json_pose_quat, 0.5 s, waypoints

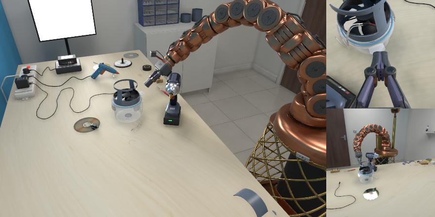R 557 -501 135, 76 4 -64, 5 -100 0, 0. Camera 870 489 674, -31 -77 -55, -93 37 1
{"arm": {"position": [0.557, -0.501, 0.135], "rotation": [0.011, -0.906, -0.020, -0.422], "gripper": 0.000}}

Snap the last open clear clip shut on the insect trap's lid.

{"arm": {"position": [0.574, -0.501, 0.090], "rotation": [0.010, -0.907, -0.020, -0.422]}}
